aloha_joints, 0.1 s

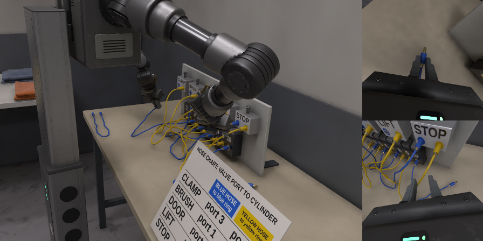R joints 55 64 -121 128 23 -41 60, 400 -265 194, 61 35 -71, 50 -87 0, 30. L joints 57 50 -109 95 -27 -51 145, 483 407 68, 45 23 -86, 46 -89 0, 13. Torso joints 944. Base. Camera -307 -1161 687, 48 80 -37, 86 -50 3
[0.987, 0.878, -1.904, 1.664, -0.464, -0.888, 2.523, 0.12, 0.967, 1.118, -2.114, 2.238, 0.410, -0.709, 1.043, 0.27, 0.944, 0.000, 0.000, 0.000]

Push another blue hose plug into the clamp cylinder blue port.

[1.026, 0.955, -1.919, 1.901, -0.523, -1.001, 2.525, 0.00, 0.968, 1.118, -2.114, 2.240, 0.409, -0.711, 1.043, 0.27, 0.944, 0.000, 0.000, 0.000]
